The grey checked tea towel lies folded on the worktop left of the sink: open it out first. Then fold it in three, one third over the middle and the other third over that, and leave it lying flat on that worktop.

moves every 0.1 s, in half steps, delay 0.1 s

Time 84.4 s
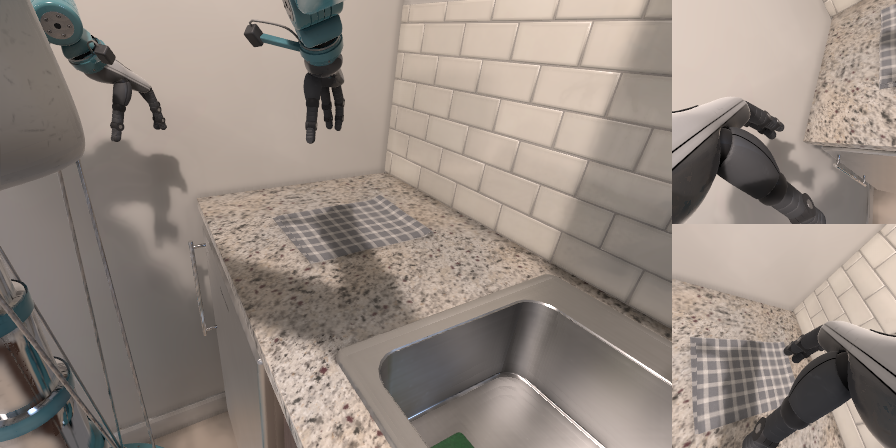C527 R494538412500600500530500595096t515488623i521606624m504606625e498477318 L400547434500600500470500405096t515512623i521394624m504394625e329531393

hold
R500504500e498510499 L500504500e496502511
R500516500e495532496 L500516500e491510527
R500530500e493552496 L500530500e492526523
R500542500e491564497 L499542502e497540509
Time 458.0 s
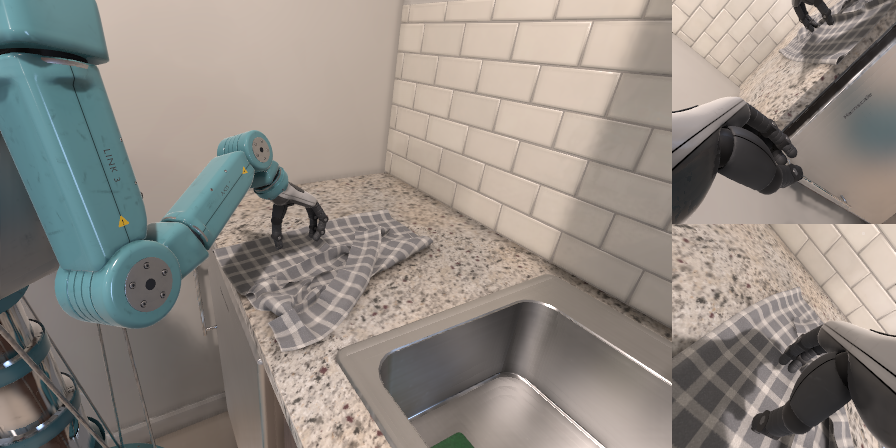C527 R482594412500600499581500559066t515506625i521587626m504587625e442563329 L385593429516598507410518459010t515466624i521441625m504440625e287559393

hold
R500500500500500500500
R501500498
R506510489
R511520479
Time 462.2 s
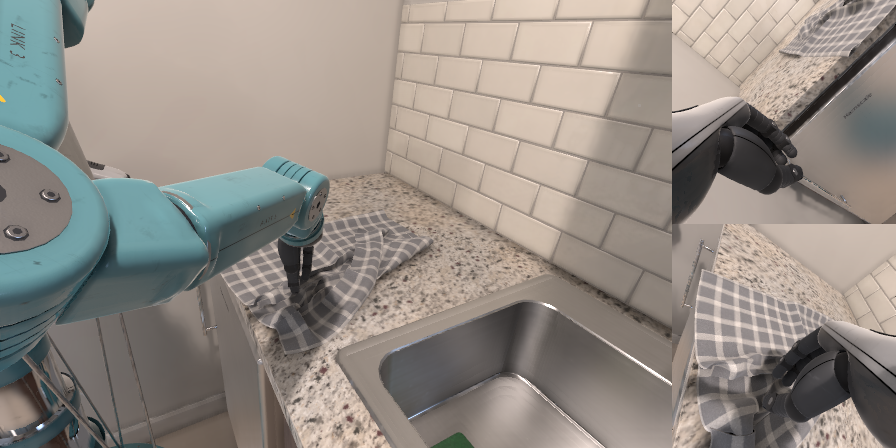C527 R486589369500600500506500600021t515529625i521564625m504565625e458524282 L385594429516598507410518459010t515466624i521441625m504440625e287559393

R491506472500462500500e494500498
R491506472500462500500e493508502
R491506472500464500500e491514503
R492506474500466500500e492516506
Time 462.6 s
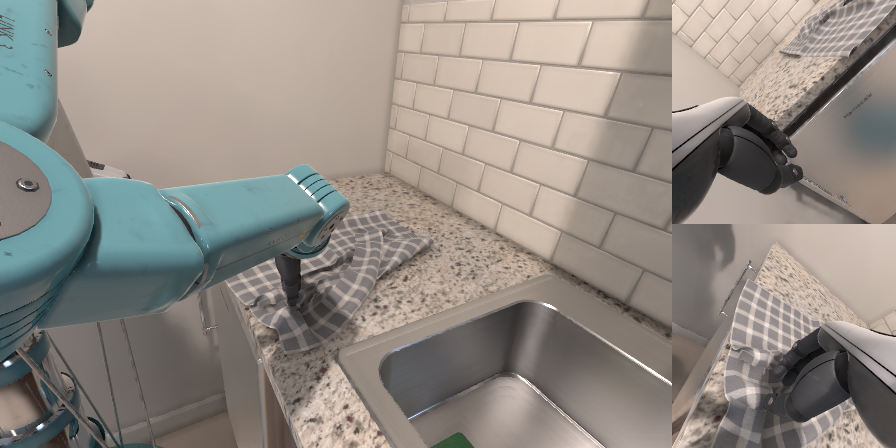C527 R484591363500600500478500598021t515529625i521565625m504565625e457523281 L385593429516598507410518459010t515466624i521441625m504440625e287559393

R493506477498468499500e492518506
R496504482498476499500e494516506
R496502488499486502500e494512504
R498502493499492502500e497506503
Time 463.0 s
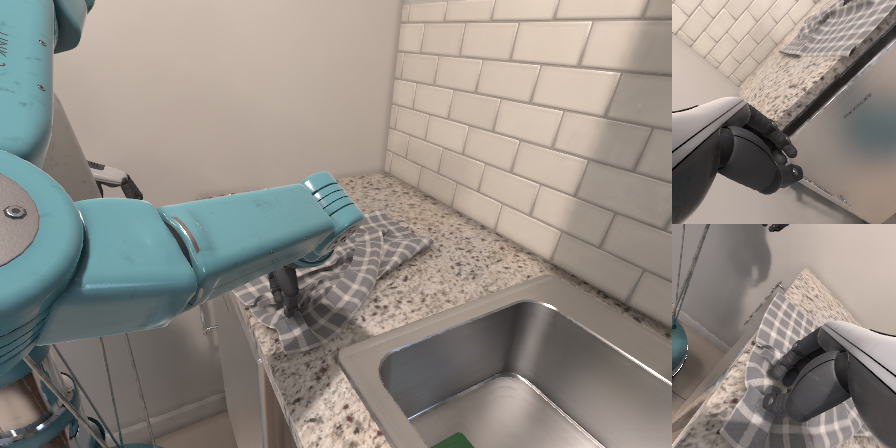C527 R483592358501600500457500590021t515529625i521565625m504565625e455527282 L385594429516598507410518459010t515466624i521441625m504440625e287559393

hold
hold
hold
R499502502498500499500
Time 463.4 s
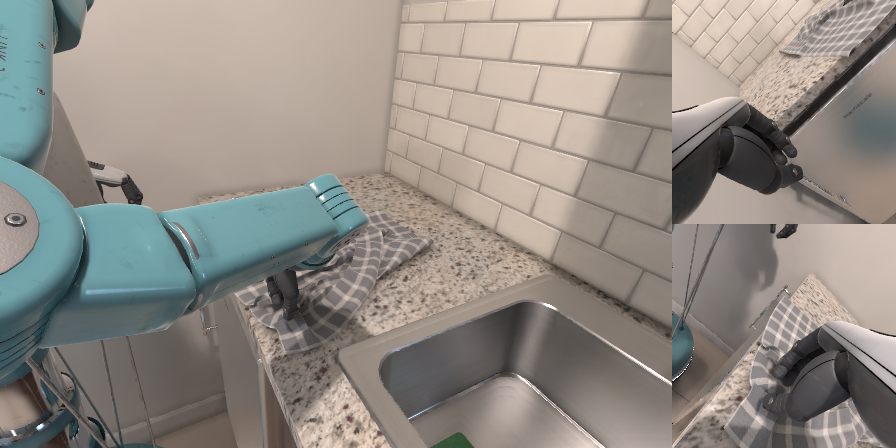C527 R482592357500600500454500589021t515529625i521565625m504565625e455527283 L385594429516598507410518459010t515466624i521441625m504440625e287559393

R501516504495500496500
R504528508491500495500
R506534508491500495500
R504534508493500496500
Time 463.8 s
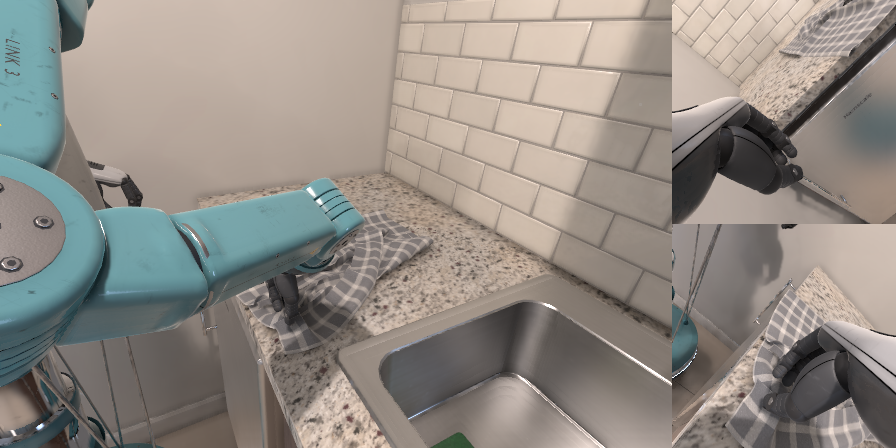C527 R483596358502600496454505589021t515529625i521565625m504565625e456528284 L385593429516598507410518459010t515466624i521441625m504440625e287559393

R501526503
R502512501
R501506498
R500506500
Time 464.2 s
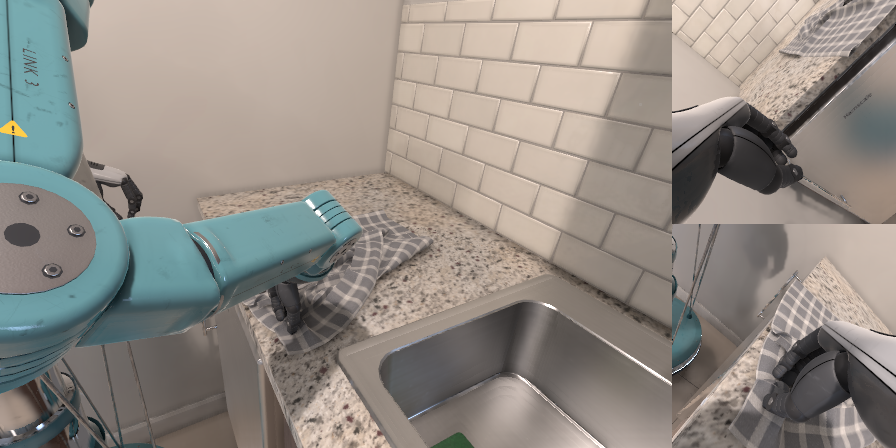C527 R483600358504600494454507589021t515529625i521564625m504564625e458530286 L385593429516598507410518459010t515466624i521441625m504440625e287559393

hold
hold
R501504498
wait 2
R501504496501500503500t500495500i500507501m500506500
R502504494505500504500t500489500i500514501m500511500
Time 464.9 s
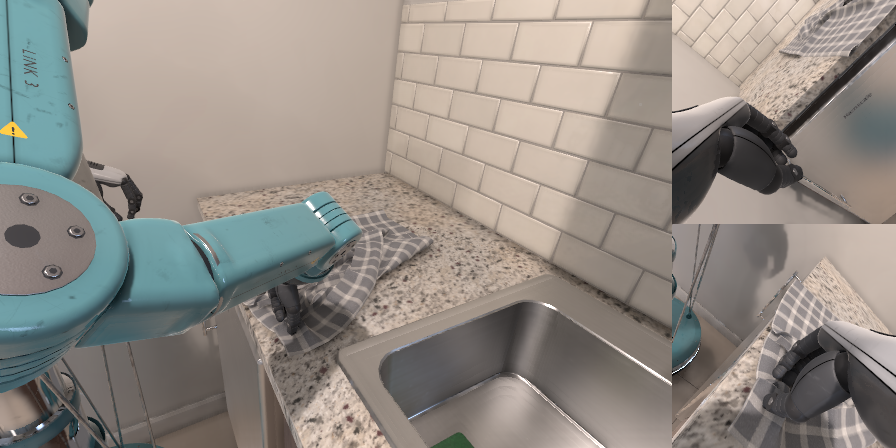C527 R483601359504600494454507589021t515529625i521564625m504564625e457530286 L385593429516598507410518459010t515466624i521441625m504440625e287559393

R504504493505500504500t500484500i500522500m500515500
R504504493504500501500t501478499i500529498m500517500
R503506492t500478499i500532496m500518500
R502504494t500482500i500531495m500520500
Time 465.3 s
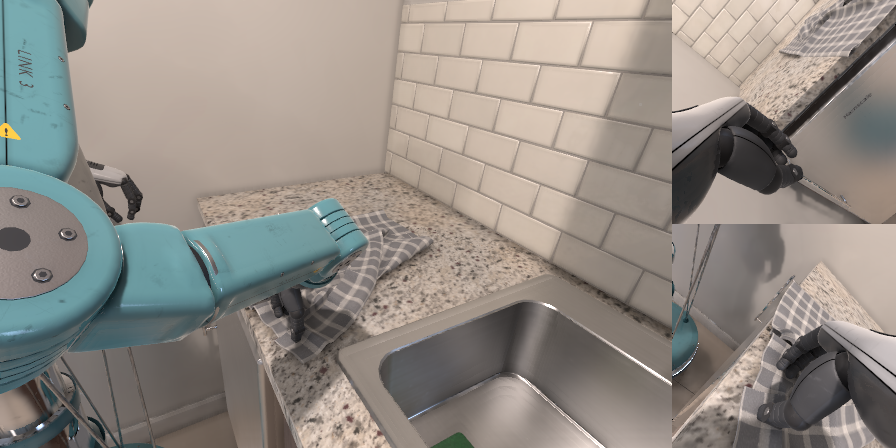C527 R484601358501600497454503589046t515517625i521578625m504577625e457531285 L385593429516598507410518459010t515466624i521441625m504440625e287559393

R502504494t500488500i500511499m500519500
R503504492t500496500i500495502m500516499
R503506492i500488504m500511500
R503506492t500501500m500507500
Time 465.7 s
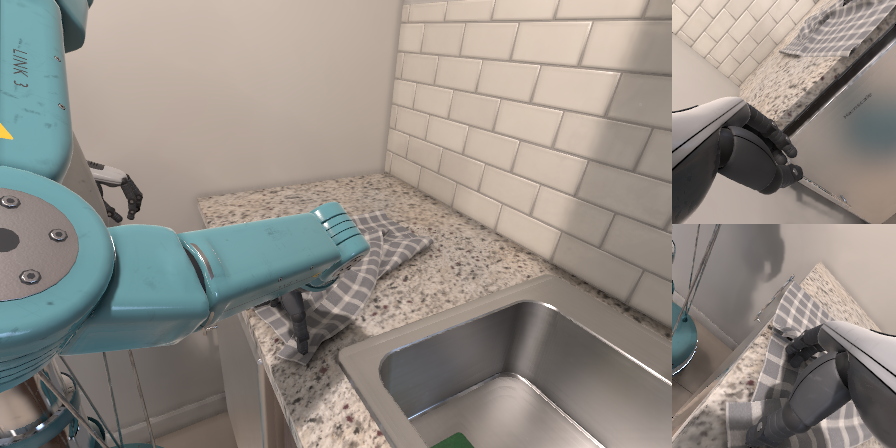C527 R485601356502600498454502589093t515495624i521606623m504599625e456530285 L385593429516598507410518459010t515466624i521441625m504440625e287559393

R503504492m500504500
R503504492499500502500i500497501m500501501
R503506492t500503501i500496501m500498501
R503506492t500508501i500494501m500494501
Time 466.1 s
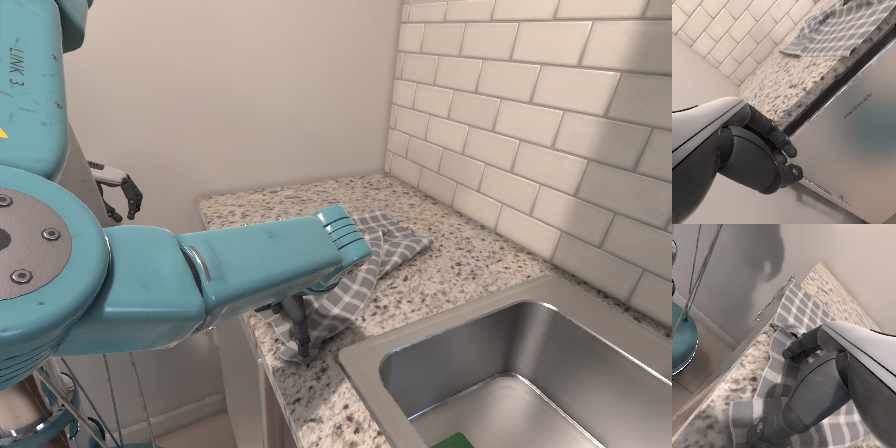C527 R485601355501600499454501589091t515496624i521599625m504605624e456530285 L385594429516598507410518459010t515466624i521441625m504440625e287559393

R503504492t501512501i500492501m500492501
R505506491t501514501i500491501m500492501
R505506491t501510501
Rt500504500i500497500
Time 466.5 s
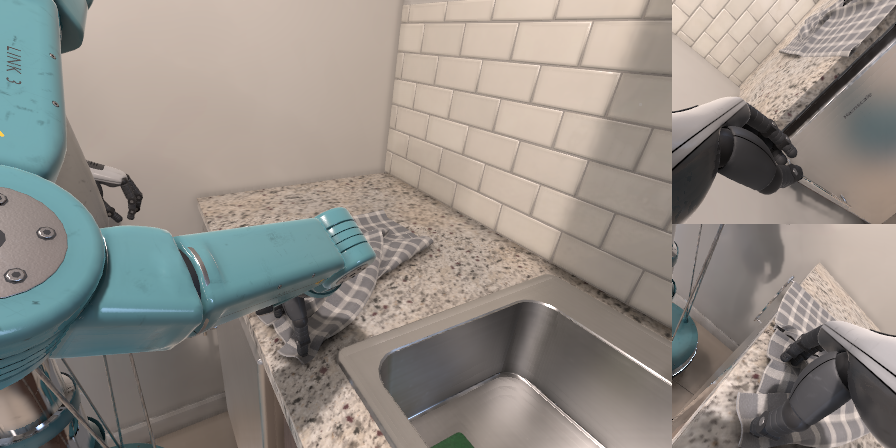C527 R486601354501600499454501589077t515504625i521592626m504599625e456530284 L385593429516598507410518459010t515466624i521441625m504440625e287559393

R503508492t500500499
R503506491t500498499i500501499m500499500
R503506491m500498500
R503506491i500499500m500497500
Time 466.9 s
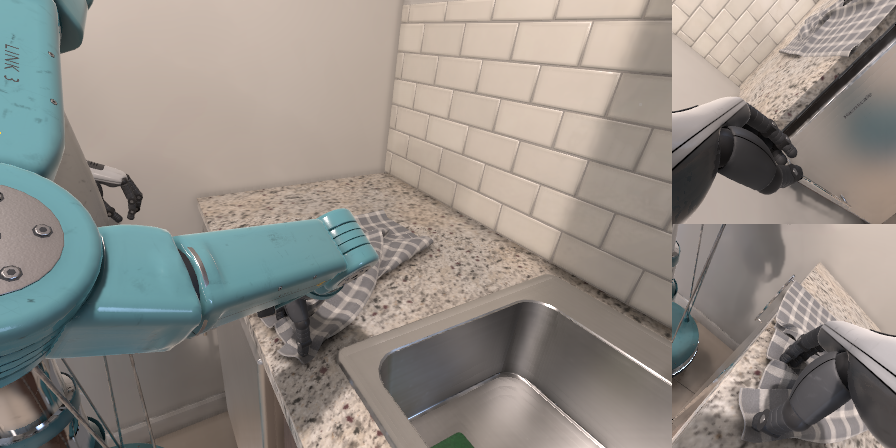C527 R486601353501600499454501589072t515508625i521590626m504598625e455530284 L384594429516598507410518459010t515466624i521441625m504440625e287559393

R505504491m500496500
R505506491
Rt500498500i501500500
R502506494
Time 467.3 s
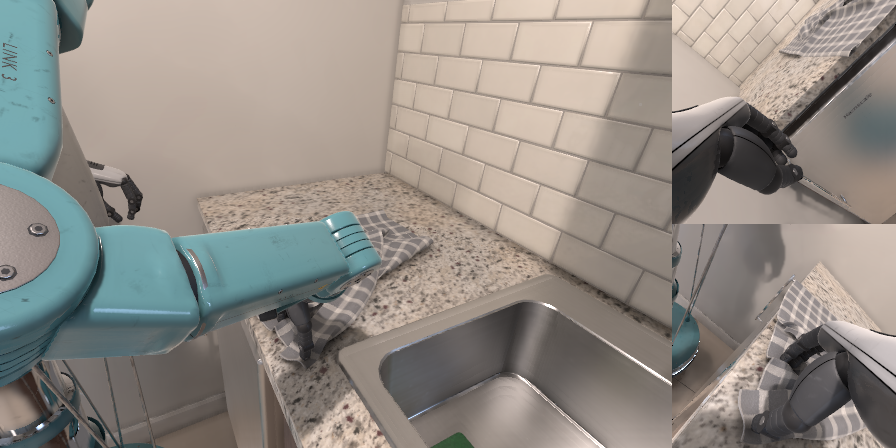C527 R487601352501600499454501589073t515506625i521591626m504596625e455529284 L385593429516598507410518459010t515466624i521441625m504440625e287559393

hold
hold
hold
R501490498500500500500e489508501
R501480496502502501500e477516501
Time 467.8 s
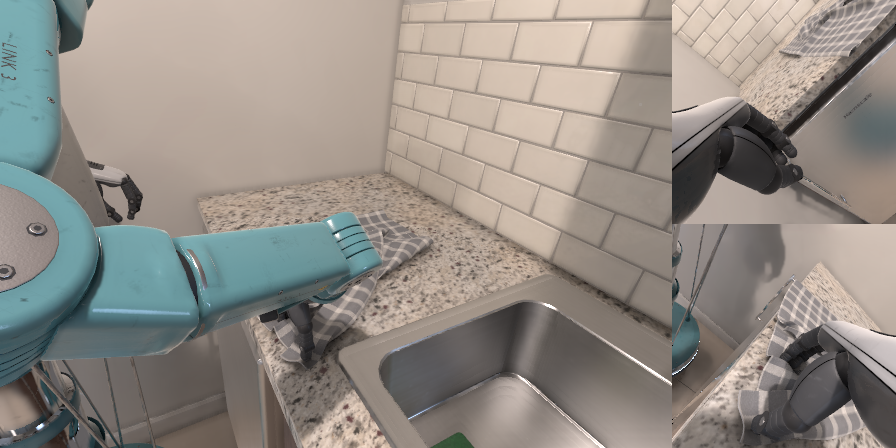C527 R487601351501600499454502589073t515505625i521591626m504595625e455529284 L385594429516598507410518459010t515466624i521441625m504440625e287559393

R500468494502512501500e461518497
R497462491502522501500t500492500i500506500m500503501e451516494
R495466490500524500500m500503500e453512495
R496478492499520502500e465512499
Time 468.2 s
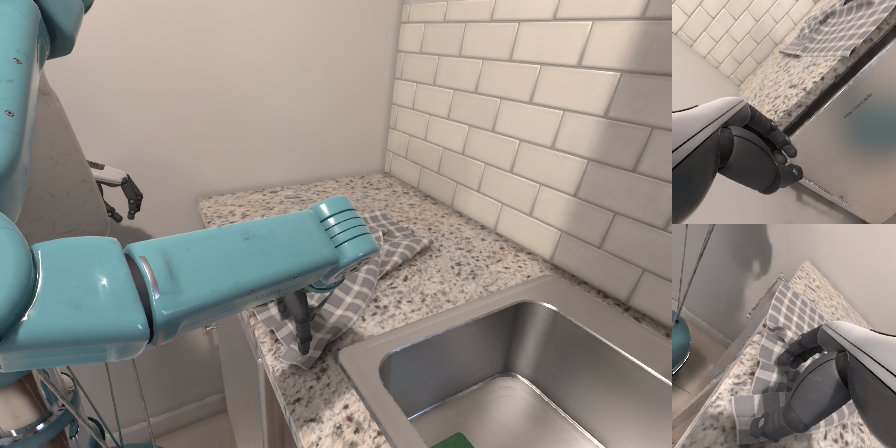C527 R487594350501600500464500593080t515500625i522594626m504596626e448533283 L385593429516598507410518459010t515466624i521441625m504440625e287559393

R499490496499512502500
R501498498500504500500
hold
R500500500
Rt500501500i500498500m500497500
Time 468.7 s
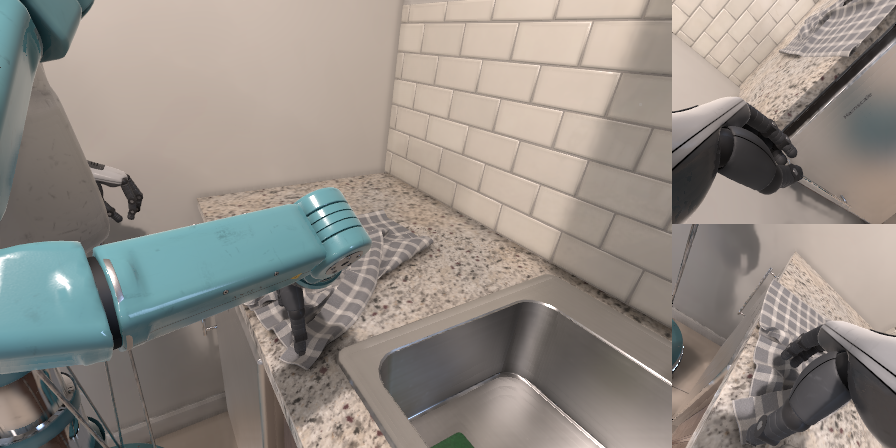C527 R487592349500600500470500596086t515496625i522597626m504597625e443534283 L385593429516598507410518459010t515466624i521441625m504440625e287559393

Rt500507500i500493500m500491500
Rt500510500i500489500m500488500
Rt500510499i500490499m500488500
Rt500509499i500490499m500488500
Rt500510500i500489500m500488500
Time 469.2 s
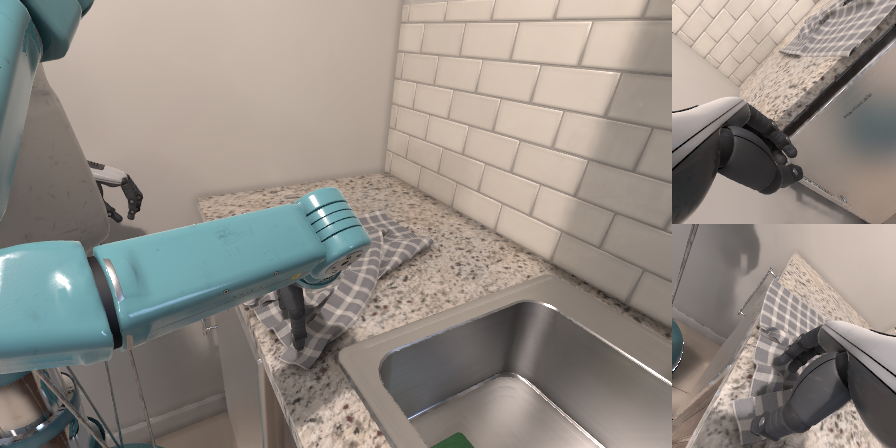C527 R487592349500600500470500595069t515504625i521588626m504587625e443534283 L385593429516598507410518459010t515466624i521441625m504440625e287559393

Rt500511500i500487500m500488500
Rt500511500i500490500m500495500
Rt500509500i500495500m500496500
Rt500501500
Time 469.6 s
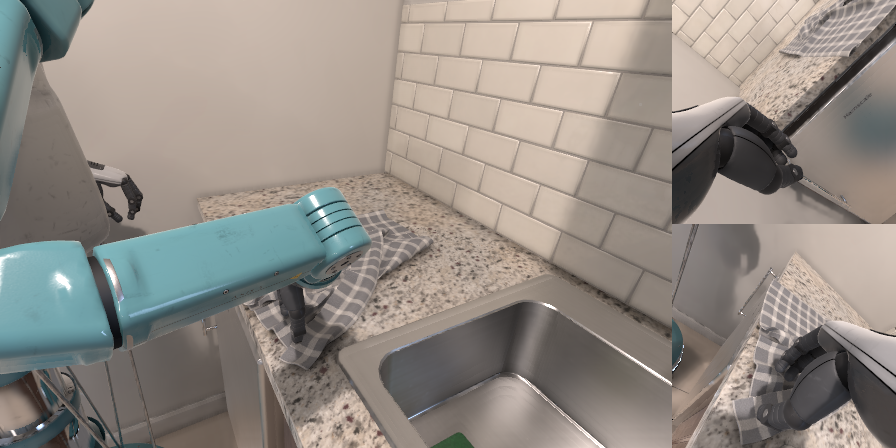C527 R487592349500600500470500595039t515518624i521572625m504572625e443534283 L385593429516598507410518459010t515466624i521441625m504440625e287559393

Rt501509498i499492499m500494499
Rt500502500i500499500m500499500
Rt500508499i500496499m500498499
Rt499498501i500503501m500502501
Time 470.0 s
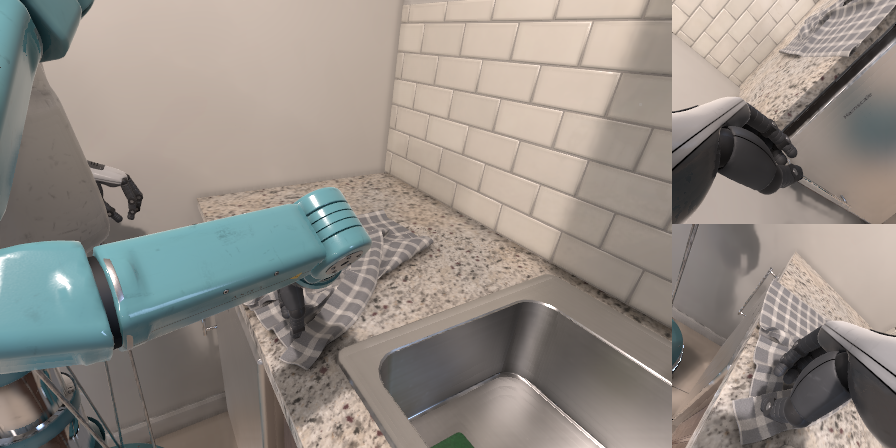C527 R487592349500600500470500595027t516526624i521567625m504568625e443534283 L385593429516598507410518459010t515466624i521441625m504440625e287559393

hold
hold
Ri500501500
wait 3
R500502500500498500500
R501512503498490499500
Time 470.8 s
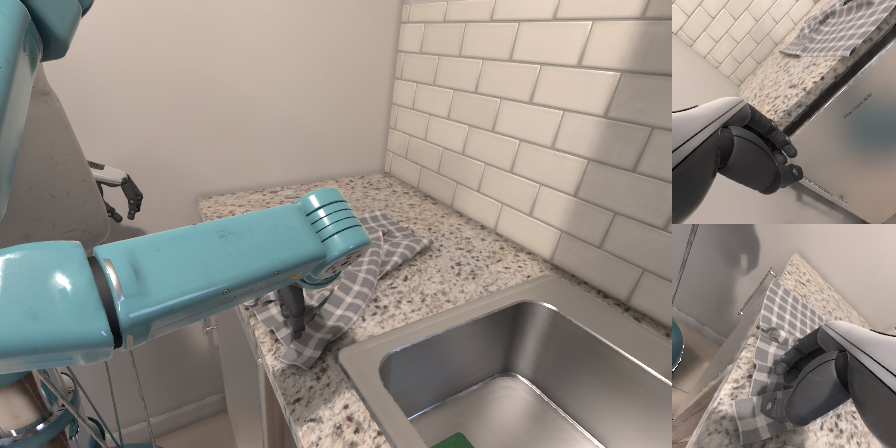C527 R487592349500600500470500595031t515524624i521570626m504570626e443534283 L385593429516598507410518459010t515466624i521441625m504440625e287559393

R503522503496482499500
R503526503496478499500
R503526503496478499500
R502516501498486499500
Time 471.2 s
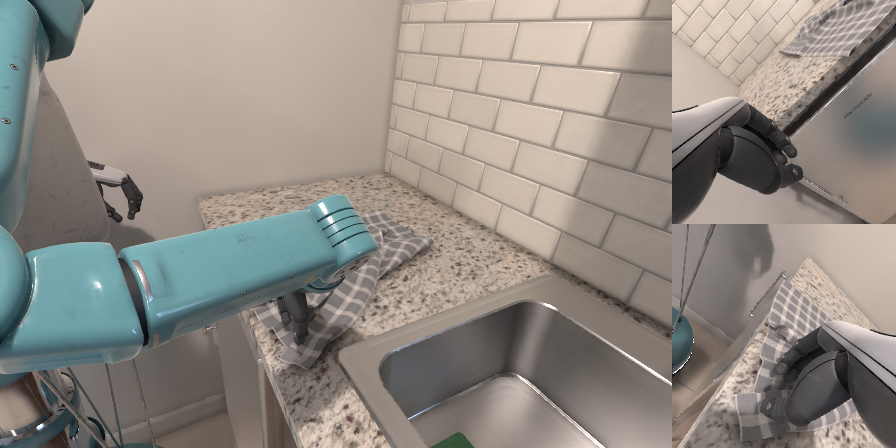C527 R487595349501600498462502592031t515524624i521570626m504570626e447534284 L385593429516598507410518459010t515466624i521441625m504440625e287559393

hold
R500500500500498500500
hold
R500502500
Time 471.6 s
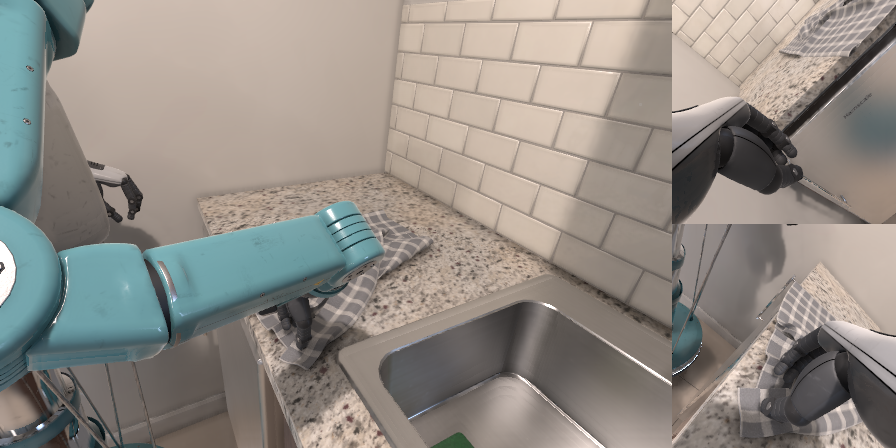C527 R487598350502600497454503589031t515524624i521570626m504570626e449535285 L385593429516598507410518459010t515466624i521441625m504440625e287559393

R500510500
R500518500
R500516500
R500510500
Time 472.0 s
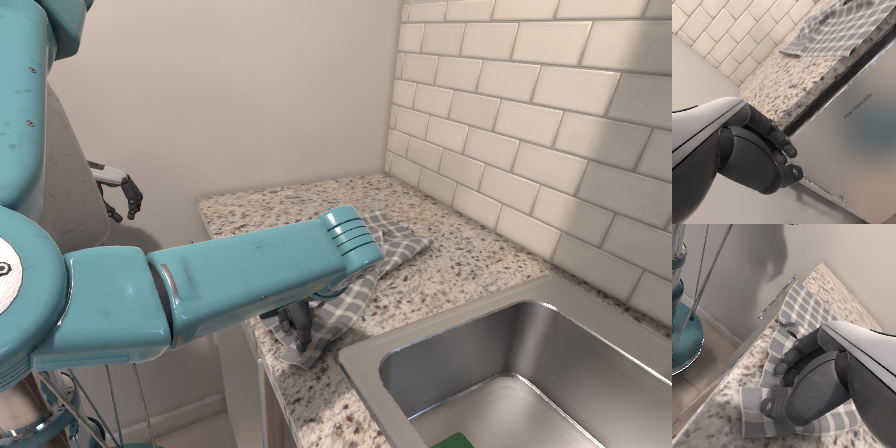C527 R487600350501600497454503589031t515524624i521570626m504570626e449535286 L385593429516598507410518459010t515466624i521441625m504440625e287559393

R500506500
hold
R500506500
hold
Rm500501500
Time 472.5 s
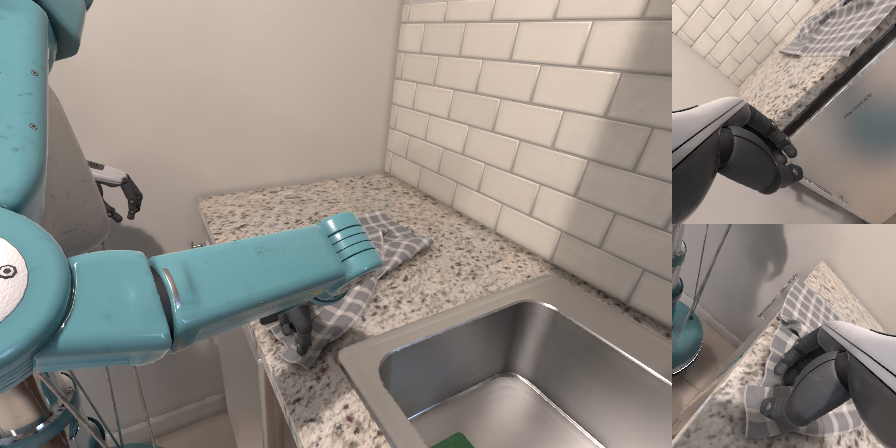C527 R487601350502600497454503589031t515523625i521569625m504570625e449536286 L385594429516598507410518459010t515466624i521441625m504440625e287559393

Ri500501500
Rt501501500
Ri500502500m500501500
Rt501498500i500504501m500504500
R501504496t501492500i500511501m500510500
R503504492t501484500i500519500m500518500
R503506492t500477499i500526499m500518500
R503506492500500500500t500478499i500531497m500519500
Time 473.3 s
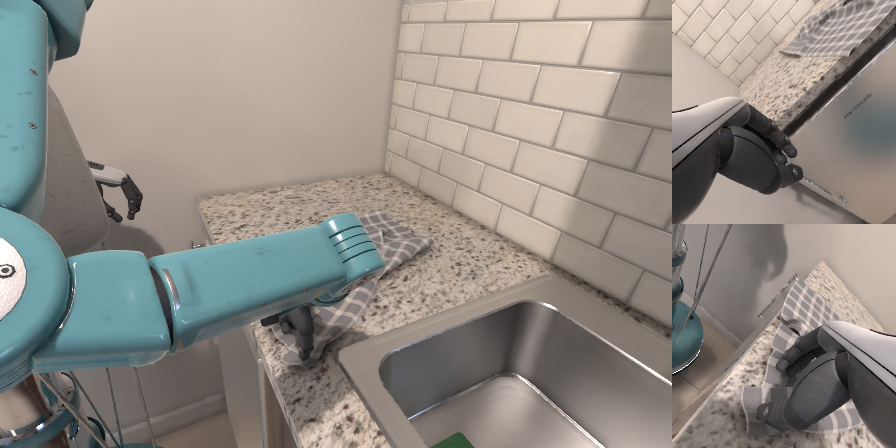C527 R488601349502600498454503589053t516513625i521580625m504582625e449536286 L385593429516598507410518459010t515466624i521441625m504440625e287559393

R503506492t499480499i501531495m500521499
R503504492t499488500m500521499
R503504492t500496500i500507498m500517499
R503504492i500492504m500510499
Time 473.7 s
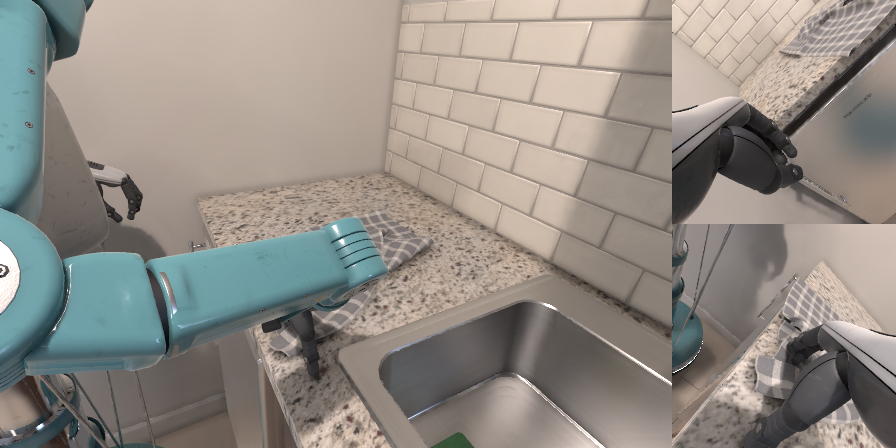C527 R489601348501600498454502589096t515490624i522614621m504606624e449536286 L385593429516598507410518459010t515466624i521441625m504440625e287559393

R503504492500500500500t500502501i499488505m500504500
R502504494m500499500
R502504494i500494502m500496501
R504504493i500494502m500494501
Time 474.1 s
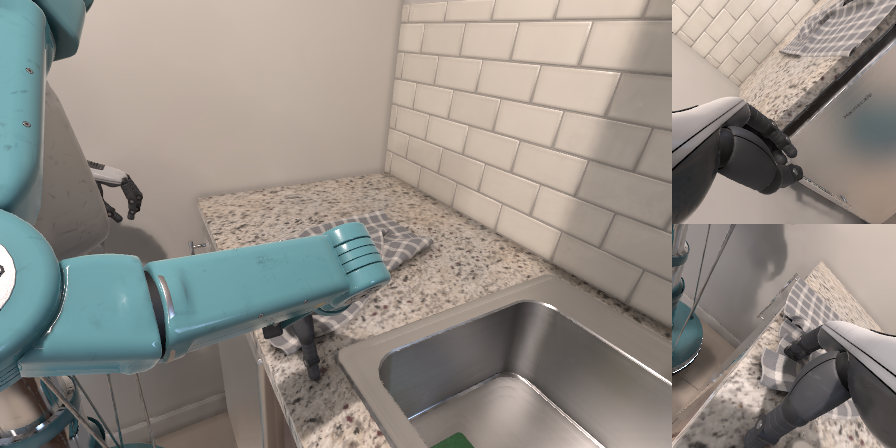C527 R489601347501600499454501589096t515492624i521606624m504611624e449535286 L385593429516598507410518459010t515466624i521441625m504440625e287559393

R505506491i500494502m500494502
R505506491i500494501m500493501
R506506489i500494501m500492501
R506506489i500494501m500492501
